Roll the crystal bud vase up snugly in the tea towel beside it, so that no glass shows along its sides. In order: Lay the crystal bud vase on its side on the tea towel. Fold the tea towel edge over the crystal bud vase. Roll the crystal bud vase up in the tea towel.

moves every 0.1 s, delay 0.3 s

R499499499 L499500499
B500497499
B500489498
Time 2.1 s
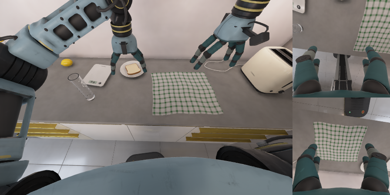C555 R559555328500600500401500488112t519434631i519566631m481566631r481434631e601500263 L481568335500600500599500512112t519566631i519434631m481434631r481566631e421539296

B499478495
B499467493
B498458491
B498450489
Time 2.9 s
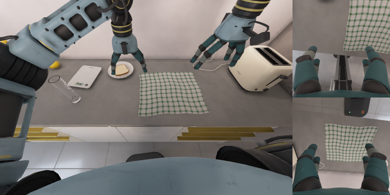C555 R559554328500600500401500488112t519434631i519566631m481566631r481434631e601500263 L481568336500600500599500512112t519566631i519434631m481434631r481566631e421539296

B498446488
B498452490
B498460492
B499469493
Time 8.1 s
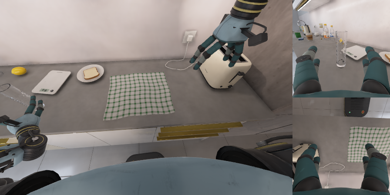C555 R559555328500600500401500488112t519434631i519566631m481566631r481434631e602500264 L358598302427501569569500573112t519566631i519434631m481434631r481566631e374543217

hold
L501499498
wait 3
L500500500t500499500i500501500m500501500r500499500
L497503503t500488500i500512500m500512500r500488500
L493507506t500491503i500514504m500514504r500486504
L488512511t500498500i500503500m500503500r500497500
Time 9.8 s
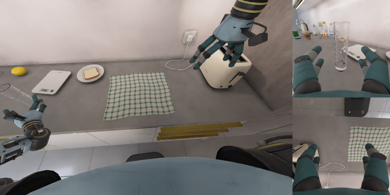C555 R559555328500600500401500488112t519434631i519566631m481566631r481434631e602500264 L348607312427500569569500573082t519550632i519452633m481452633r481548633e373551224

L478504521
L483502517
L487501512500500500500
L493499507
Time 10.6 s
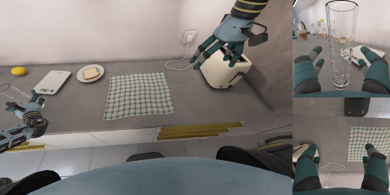C555 R559555328500600500401500488112t519434631i519566631m481566631r481434631e602500264 L336610323427500569569500573091t519554631i519446631m481446631r481554631e373557230

hold
Lt500495500i500504500m500504500r500496500
hold
Lt500495500
Lt500495500i500504500m500504500r500496500
Lt500495500i500504500m500504500r500496500
Lt500495500i500504500m500504500r500496500
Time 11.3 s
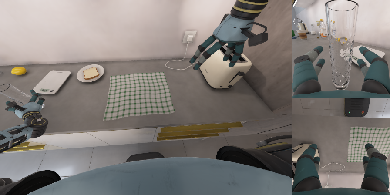C555 R559555328500600500401500488112t519434631i519566631m481566631r481434631e602500264 L336610323427500569569500573083t519549631i519449631m481449631r481551631e373557230

Lt500495500i500504500m500504500r500496500
Lt500495500i500504500m500504500r500496500
Lt500495500i500504500m500504500r500496500
Lt500495500i500504500m500504500r500496500
Lt500495500i500504500m500504500r500496500
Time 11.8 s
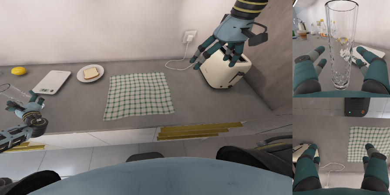C555 R559555328500600500401500488112t519434631i519566631m481566631r481434631e602500264 L336610323427500569569500573072t519542631i519454631m481454631r481546631e373557230

Lt500495500i500504500m500504500r500496500
Lt500495500i500504500m500504500r500496500
Lt500495500i500505500m500505500r500495500
Lt500495500i500505500m500505500r500495500
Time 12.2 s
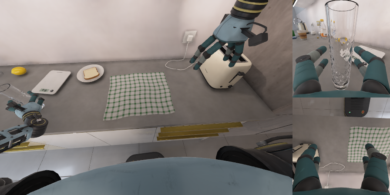C555 R559555328500600500401500488112t519434631i519566631m481566631r481434631e602500264 L336610323427500569569500573062t519536631i519458631m481458631r481542631e373557230

Lt500495500i500505500m500505500r500495500
Lt500499500i500505500m500505500r500495500
Lt500501500i500505500m500505500r500495500
Li500505500m500505500r500495500
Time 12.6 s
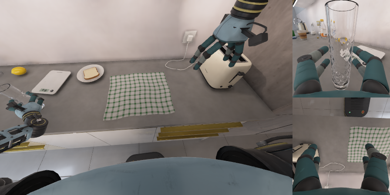C555 R559555328500600500401500488112t519434631i519566631m481566631r481434631e602500264 L336610323427500569569500573051t519531631i519463631m481463631r481537631e373557230

Li500505500m500505500r500495500
Li500500499m500500499r500495500
Lt500496499i500505499m500505499r500495499
Lt500489498i500516497m500516497r500485497
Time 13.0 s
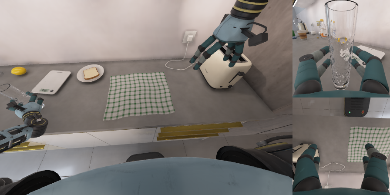C555 R559555328500600500401500488112t519434631i519566631m481566631r481434631e602500264 L336610323427500569569500573048t519532631i519468632m481468632r481532631e373557230

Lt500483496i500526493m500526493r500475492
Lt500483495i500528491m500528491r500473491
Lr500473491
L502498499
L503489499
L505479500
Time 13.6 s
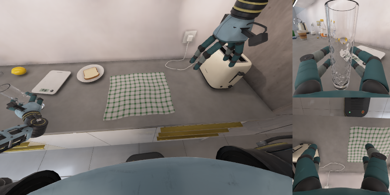C555 R559555328500600500401500488112t519434631i519566631m481566631r481434631e602500264 L336610323427500569569500573043t519529630i519470631m481470631r481529631e373557230

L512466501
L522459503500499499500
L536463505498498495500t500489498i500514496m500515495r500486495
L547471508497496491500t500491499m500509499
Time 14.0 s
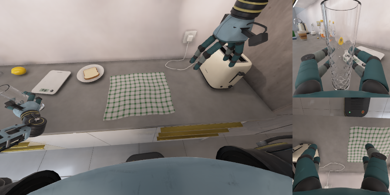C555 R560555328500600499401500488112t519434631i519566631m481566631r481434631e602500264 L338606323427501569569500573012t519516627i519488626m481487626r481511626e373555228

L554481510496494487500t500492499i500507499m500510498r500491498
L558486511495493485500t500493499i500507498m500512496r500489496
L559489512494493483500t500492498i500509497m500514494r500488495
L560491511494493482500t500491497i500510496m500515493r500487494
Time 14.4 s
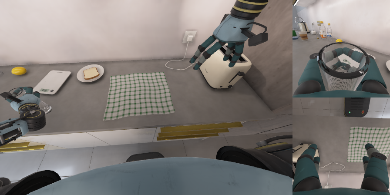C555 R559555328500600500401500488112t519434631i519566631m481566631r481434631e602500264 L350596325425508566566496575000t519509627i519497624m481493626r481505625e373552227

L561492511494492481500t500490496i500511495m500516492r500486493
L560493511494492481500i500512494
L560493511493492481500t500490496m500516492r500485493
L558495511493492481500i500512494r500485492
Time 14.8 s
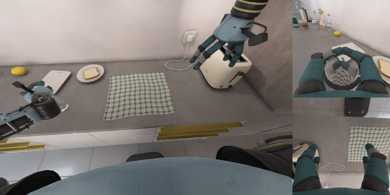C555 R559555328500600500401500488112t519434631i519566631m481566631r481434631e602500264 L368594329423526558558489581000t519508628i519497625m481494627r481505627e373556234

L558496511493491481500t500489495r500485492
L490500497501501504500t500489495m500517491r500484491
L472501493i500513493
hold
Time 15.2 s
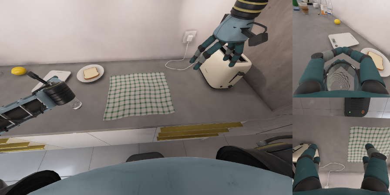C555 R559555328500600500401500488112t519434631i519566631m481566631r481434631e602500264 L386592332426546549548485587000t519508628i519497626m481494628r481505627e376564249

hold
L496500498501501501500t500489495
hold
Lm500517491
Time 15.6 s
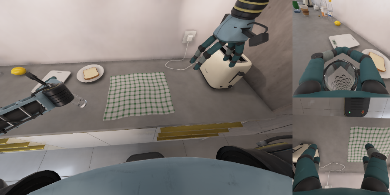C555 R560555328500600500401500488112t519434631i519566631m481566631r481434631e602500264 L380593331424538552552486585000t519508628i519497626m481494628r481505627e374561243

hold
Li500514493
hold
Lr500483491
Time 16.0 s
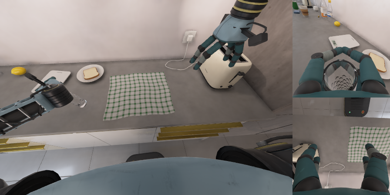C555 R559555328500600499401500488112t519434631i519566631m481566631r481434631e602500263 L379593331424538553552486584000t519507628i519497626m481494628r481505627e374561242

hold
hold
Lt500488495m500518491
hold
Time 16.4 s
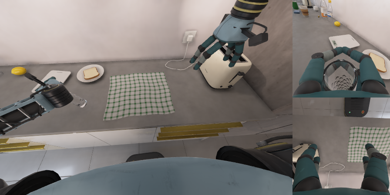C555 R559555328500600500401500488112t519434631i519566631m481566631r481434631e602500264 L379593331424538553552486584000t519508629i519497627m481494628r481505628e374561242

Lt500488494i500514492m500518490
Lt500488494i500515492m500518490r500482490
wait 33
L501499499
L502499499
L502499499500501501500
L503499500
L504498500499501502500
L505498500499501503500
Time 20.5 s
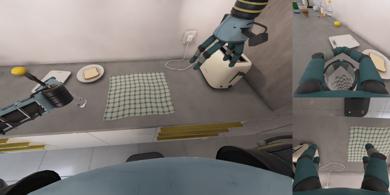C555 R559555328500600500401500488112t519434631i519566631m481566631r481434631e602500264 L379593331424538553552486584000t519507629i519497627m481494628r481505628e374561243

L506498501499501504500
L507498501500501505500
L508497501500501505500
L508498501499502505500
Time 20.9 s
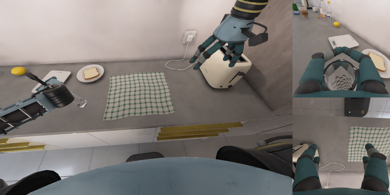C555 R559555328500600500401500488112t519434631i519566631m481566631r481434631e602500264 L380592331424537553553488584000t519507629i519497627m481494628r481505628e374562244

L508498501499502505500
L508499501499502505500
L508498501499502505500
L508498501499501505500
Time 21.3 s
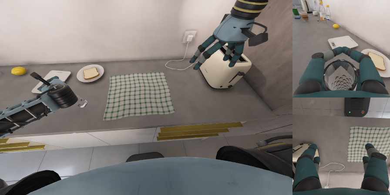C555 R559555328500600500401500488112t519434631i519566631m481566631r481434631e602500264 L383592332423533554555492583000t519507629i519497627m481494628r481505628e375563246

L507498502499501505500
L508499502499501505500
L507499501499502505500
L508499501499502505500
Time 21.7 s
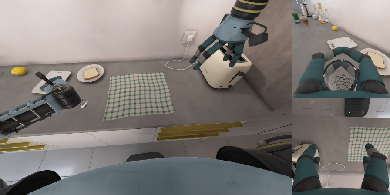C555 R559555328500600500401500488112t519434631i519566631m481566631r481434631e602500264 L385591333422529555557496582000t519507629i519497627m481494628r481505628e376565248

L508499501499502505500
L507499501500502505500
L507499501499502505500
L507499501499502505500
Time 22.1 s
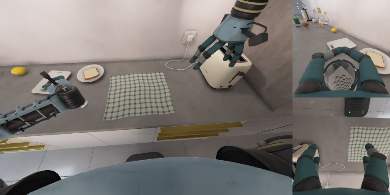C555 R559555328500600500401500488112t519434631i519566631m481566631r481434631e602500264 L387591334421526556558500581000t519507629i519497627m481494628r481505628e377566250

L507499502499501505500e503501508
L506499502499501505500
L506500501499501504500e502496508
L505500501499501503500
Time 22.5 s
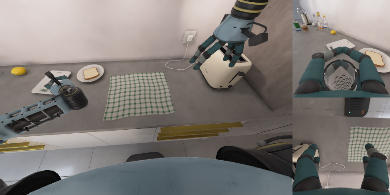C555 R559555328500600500401500488112t519434631i519566631m481566631r481434631e602500264 L390590334421522557560504580000t519507629i519497627m481494628r481505628e378567252

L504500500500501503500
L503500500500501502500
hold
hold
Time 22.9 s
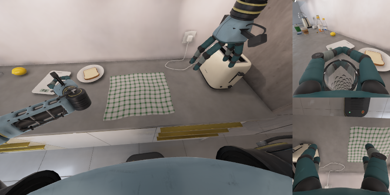C555 R559556328500600500401500488112t519434631i519566631m481566631r481434631e602500264 L392591335421520558560508580000t519507629i519497627m481494628r481505628e378567254

hold
hold
Lt500489494i500514492m500517490r500483491
Lt500498498i500503498m500506496r500495497
Lt500512501i500485503m500488501r500513502
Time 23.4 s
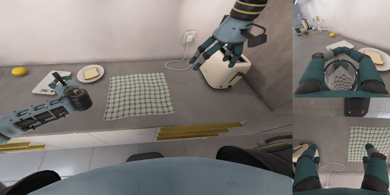C555 R559556328500600500401500488112t519434631i519566631m481566631r481434631e602500264 L392591335421519558561508579000t519507629i519497627m481494628r481505628e378567254

Lt500520502i500475504m500478503r500523503
Lt500518502m500478503r500524503
L500499499i500485502m500486502r500521501
Lr500511500
Lr500502500
Lr500497500
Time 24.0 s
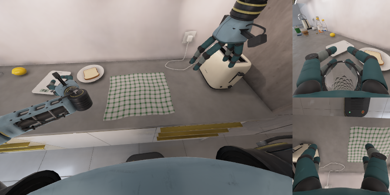C555 R559556328500600500401500488112t519434631i519566631m481566631r481434631e602500264 L392591335421519558561508579034t519526631i519476631m481475631r481525631e378567254

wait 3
Lr500499500
hold
hold
Lt500509500i500491500m500491500r500508500
Lt500520500i500480500m500480500r500520500
Lt500522500i500478500m500478500r500522500
hold
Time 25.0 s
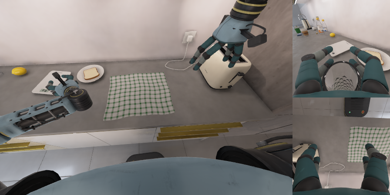C555 R559556328500600500401500488112t519434631i519566631m481566631r481434631e602500264 L392591335421519558561508579040t519528631i519472631m481472631r481529631e378567254

hold
hold
L501499498r500501500
L504499496500501500500
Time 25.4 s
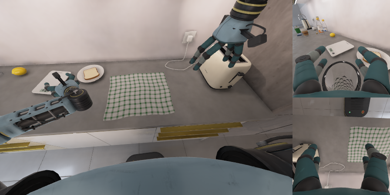C555 R559556328500600500401500488112t519434631i519566631m481566631r481434631e602500264 L392591335421519558561508579084t519551631i519451631m481451632r481550631e378567254

L508499493501502500500
L513499489502504501500
L515501486503506501500
L516505486504509501500
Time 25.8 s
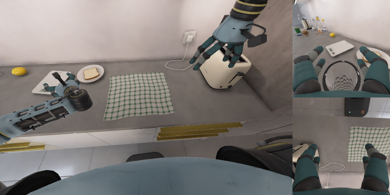C555 R559556328500600500401500488112t519434631i519566631m481566631r481434631e602500264 L393591335422519559561508579086t519552631i519449631m481449631r481551631e378567254

L514511487505511502500
L512516489505513502500
L510520490506513502500
L508522492506513501500
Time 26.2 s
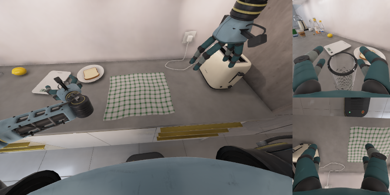C555 R559556328500600500401500488112t519434631i519566631m481566631r481434631e602500264 L398592331427515566568506573086t519552631i519449631m481449631r481551631e377568251

L506523493506513501500
L505523493505513501500
L503523493505513502500
L503523493505512502500
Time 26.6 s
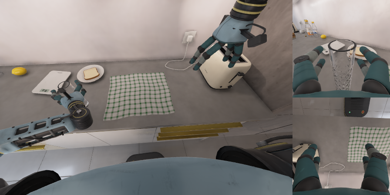C555 R559556328500600500401500488112t519434631i519566631m481566631r481434631e602500264 L401599329437509577577503563086t519552631i519449631m481449631r481551631e376568246

L502523494505511502500
L501522495504510501500
L501520496503509501500
L501516497503507501500
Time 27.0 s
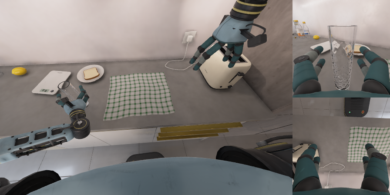C555 R559556328500600500401500488112t519434631i519566631m481566631r481434631e602500264 L402606327447503585585501553086t519552631i519449631m481449631r481551631e376569242

L501511497502505500500
L500506498501503500500
hold
L500501499
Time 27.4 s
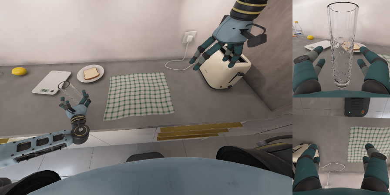C555 R559556328500600500401500488112t519434631i519566631m481566631r481434631e602500264 L403612327455500589589500545086t519552631i519449631m481449631r481551631e376569241

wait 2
Lt500498500i500502500m500501500r500498500
Lt500495500i500504500m500504500r500495500
Lt500495500i500504500
Lt500495500i500505500m500504500r500495500
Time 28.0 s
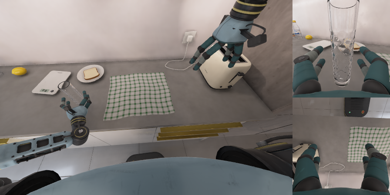C555 R559556328500600500401500488112t519434631i519566631m481566631r481434631e602500264 L403613326456500590590500544086t519551631i519449631m481449631r481551631e376569241

Lt500495500i500505500m500504500r500495500
Lt500495500i500505500m500504500r500495500
Lt500495500i500505500m500504500r500495500
Lt500495500i500505500m500504500r500495500
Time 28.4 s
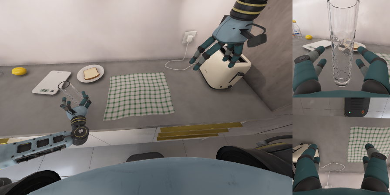C555 R559556328500600500401500488112t519434631i519566631m481566631r481434631e602500264 L403613326456500590590500544074t519545631i519454631m481453631r481546631e376569241

Lt500495500i500505500m500504500r500495500
Lt500495500i500505500m500504500r500495500
Lt500495500i500505500m500504500r500495500
Lt500495500i500505500m500505500r500495500
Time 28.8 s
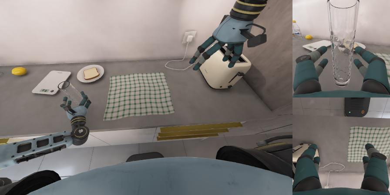C555 R559556328500600500401500488112t519434631i519566631m481566631r481434631e602500264 L403613326456500590590500544063t519539631i519460631m481458631r481540631e376569241

Lt500495500i500505500m500505500r500495500
Lt500501500i500505500m500505500r500495500
Lt500501500i500505500m500505500r500495500
Li500505500m500505500r500499500
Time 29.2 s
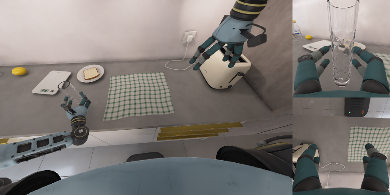C555 R559556328500600500401500488112t519434631i519566631m481566631r481434631e602500264 L403613326456500590590500544052t519534631i519465631m481463631r481535631e376569241

Li500505500m500505500r500501500
Li500500499m500505500
Li500499500m500505500
Lt500499500i500502500m500502500r500499500
Lt500494499i500510499m500509498r500491499
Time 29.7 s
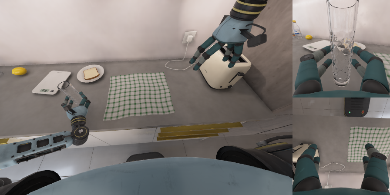C555 R559556328500600500401500488112t519434631i519566631m481566631r481434631e602500264 L403613326456500590590500544050t519535631i519468631m481469632r481535631e376569241

Lt500489498i500517496m500516496r500484497
Lt500487498i500520495m500520495r500480496
Lm500519495
hold
Lt500489498
L501499499
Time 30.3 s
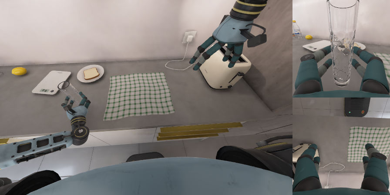C555 R559556328500600500401500488112t519434631i519566631m481566631r481434631e602500264 L403613326456500590590500544045t519532631i519471631m481471631r481532631e376569241

L501497499
L501494499
L501490499
L500488499
hold
L500494499
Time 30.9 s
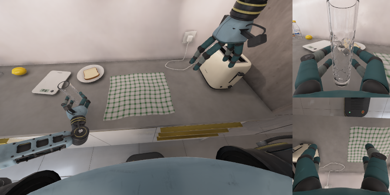C555 R559556328500600500401500488112t519434631i519566631m481566631r481434631e602500264 L403612326456500590590500544045t518532631i519471631m481471631r481532631e376569240

L501496499
hold
hold
hold
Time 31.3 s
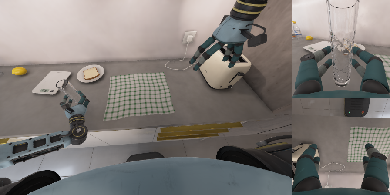C555 R559556328500600500401500488112t519434631i519566631m481566631r481434631e602500264 L403610326456500590590500544045t518532631i519471631m481471631r481532631e375568240

L504497500498499499500
L508495501496499498500
L515494503492498496500
L520494504489496494500e502501515
L525494506486495492500
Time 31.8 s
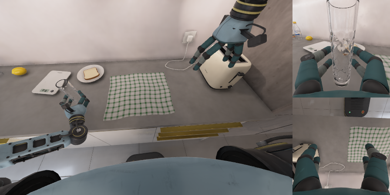C555 R559556328500600500401500488112t519434631i519566631m481566631r481434631e602500264 L403609326456501590590500544045t518532631i519471631m481471631r481532631e375568240

L528494507485494491500
L529495508484493491500
L530496508484492490500
L531496508484492490500
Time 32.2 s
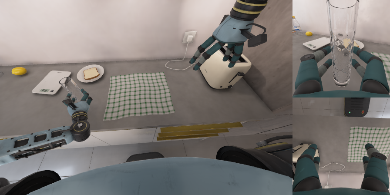C555 R559555328500600500401500488112t519434631i519566631m481566631r481434631e602500264 L409608328452515587588500548045t518532631i519471631m481471631r481532631e376568245

L531497508484491489500
L531498508484491489500e522507542
L531499508485490489500e524502543
L531500508485490488500e525498543
